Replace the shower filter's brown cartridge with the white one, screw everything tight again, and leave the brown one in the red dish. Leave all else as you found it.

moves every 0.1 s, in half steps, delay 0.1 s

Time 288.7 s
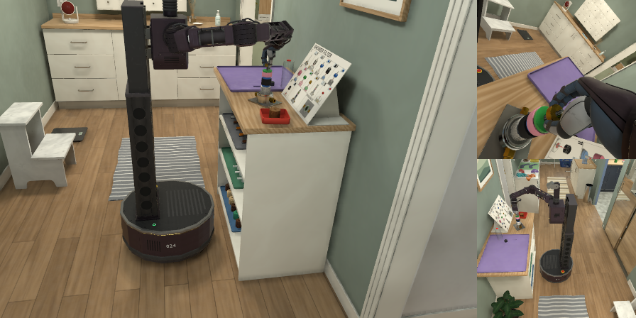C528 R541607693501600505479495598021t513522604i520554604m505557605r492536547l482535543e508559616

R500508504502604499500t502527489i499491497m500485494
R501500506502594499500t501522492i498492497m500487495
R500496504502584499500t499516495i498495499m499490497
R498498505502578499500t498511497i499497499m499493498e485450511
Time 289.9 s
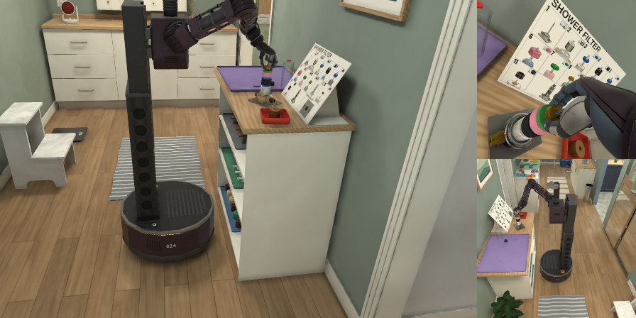C528 R542609691503600496594496465022t513521604i520555605m505558605r491536548l482535543e506532643

R501494497499626498500t502530488m499483493e478466641
R497494499499584498500t501528489i498489497
R496494500499538498500t501525491i498491497m500486494
Rt501519494i499494499m500488496
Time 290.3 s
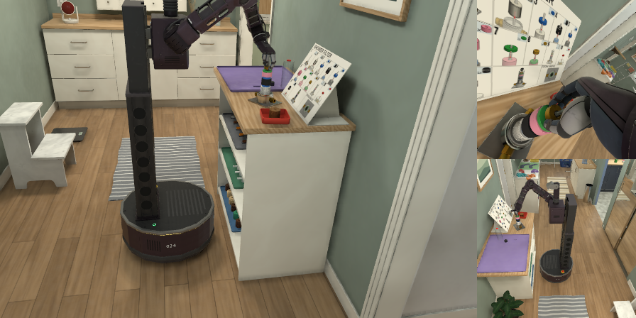C528 R542609691501600494556494418021t513522604i520554605m505558606r491536547l482535543e503528662

Rt500514496i500496499m500490497
R496496500t499511498i500498500m500492498
R497498502500500500500t499509498m500492498
Rm500492497
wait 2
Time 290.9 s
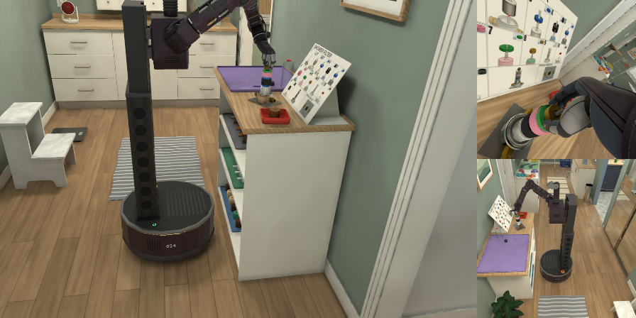C528 R542609690501600494555494417023t513521604i521555606m506558606r491536547l482535543e503528663

R497498502500500500500
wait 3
R496498500500496500500t500507498i499498499m499494498
R496496500500486500500t500502500i500499500m500498500
R495496498500446500500t500499500i500501500m500501500
R493496499498402501500t499497500i500503500m501504500
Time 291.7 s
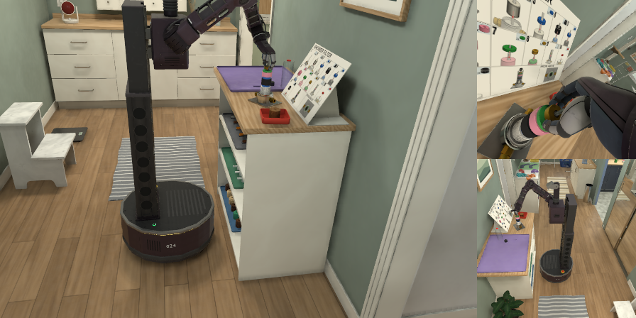C528 R542609690502600494567494426025t514520605i521556606m506559606r491536547l482535543e503527659

R491498500498376501500t499495500i500505500m500506500e497498387
R491500500499372503500t499492499i500511499m500509499r500500503l500500502e515546347
R494500501499368503500t499494500i499510499m500505499r500499503l500499503e520596319
R499498498500374500500t500497500i499506499m500502499r500498506l501498505e504604335
